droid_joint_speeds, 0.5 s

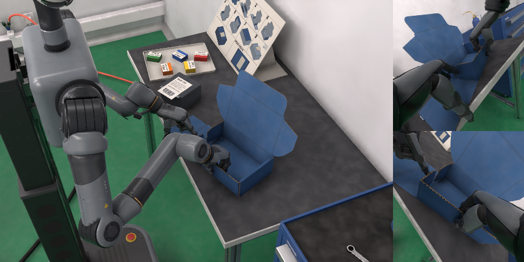R joints -11 32 -31 125 11 -62 17, 437 -148 39, 0 0 -100, 91 41 0, 0, tips 17 38 123, 24 53 125, 6 53 124, -13 52 120. L joints -11 42 -52 122 -16 -31 55, 389 31 38, 17 -35 -92, -88 38 -30, 69, tips 17 13 122, 29 -102 125, 6 -44 75, -13 -40 67. Torso joints 763. Base. Camera 51 -1138 1271, 22 67 -70, 94 -33 -2

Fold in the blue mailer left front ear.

[0.00, 0.00, 0.00, 0.00, 0.00, 0.00, 0.00, 1.00, 0.000, 0.000, 0.000, 0.000, 0.000, 0.000, 0.000, 0.000, 0.000, 0.000, 0.000, 0.000, 0.29, -0.11, -0.14, -0.06, 0.36, -0.17, -0.01, 0.25, 0.000, 0.000, 0.000, 0.002, -0.007, -0.002, 0.000, 0.000, 0.000, 0.000, 0.000, 0.000, 0.000, 0.000, 0.000, 0.000]
